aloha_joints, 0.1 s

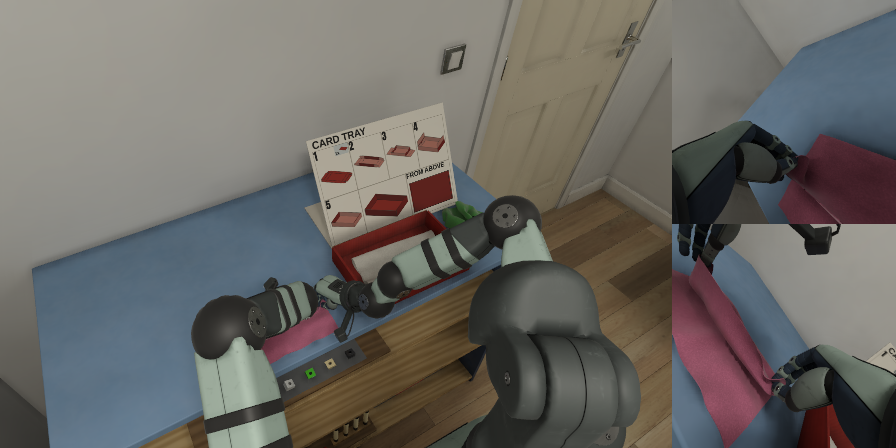R joints 117 22 45 113 27 37 -29, 550 -61 49, 25 8 -96, 92 29 26, 0, tips 13 39 101, 18 47 104, 4 50 104, -11 46 102. L joints 122 -5 36 92 68 -7 70, 552 157 50, 20 -3 -98, -33 -94 -4, 0, tips 14 -40 103, 18 -44 105, 4 -44 104, -11 -39 102. Torso joints 733. Base. Camera 8 190 911, 63 -33 -71, -46 -89 0
[2.121, -0.090, 0.624, 1.605, 1.184, -0.121, 1.220, 0.00, 0.014, -0.040, 0.103, 0.018, -0.044, 0.105, 0.004, -0.044, 0.104, -0.011, -0.039, 0.102, 2.042, 0.388, 0.787, 1.968, 0.472, 0.642, -0.506, 0.00, 0.013, 0.039, 0.101, 0.018, 0.047, 0.104, 0.004, 0.050, 0.104, -0.011, 0.046, 0.102, 0.733, 0.000, 0.000, 0.000]

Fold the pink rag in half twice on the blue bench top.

[2.122, -0.085, 0.626, 1.617, 1.181, -0.111, 1.231, 0.00, 0.015, -0.054, 0.096, 0.016, -0.032, 0.100, 0.003, -0.042, 0.103, -0.011, -0.039, 0.102, 2.041, 0.389, 0.785, 1.969, 0.470, 0.642, -0.507, 0.00, 0.014, 0.046, 0.098, 0.017, 0.040, 0.101, 0.004, 0.049, 0.103, -0.011, 0.046, 0.102, 0.733, 0.000, 0.000, 0.000]
